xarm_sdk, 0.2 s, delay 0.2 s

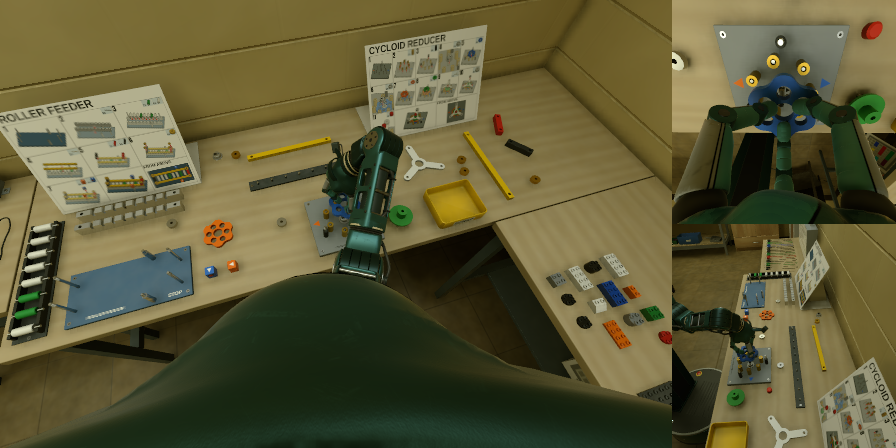R 533 -66 111, 0 0 -100, -30 -95 0, 23, tips 0 -18 150, 18 10 151, -18 10 151. Base. Camera 95 -5 792, 48 -4 -88, -8 -100 0
arm.set_servo_cartesian([533.2, -66.2, 110.7, -179.7, 0.0, -17.7])
arm.set_gripper_position(130)
arm.move_thumb(0.0, -17.7, 149.5)
arm.move_index(17.8, 10.2, 151.3)
arm.move_middle(-17.9, 10.3, 151.0)
base.move(0.0, 0.0, 0.0)

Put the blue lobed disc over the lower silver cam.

arm.set_servo_cartesian([532.2, -66.2, 103.1, -179.7, -0.1, -17.7])
arm.set_gripper_position(44)
arm.move_thumb(0.0, -0.6, 140.2)
arm.move_index(-9.3, -5.8, 133.2)
arm.move_middle(9.1, -4.8, 133.3)
base.move(0.1, 0.0, 0.0)
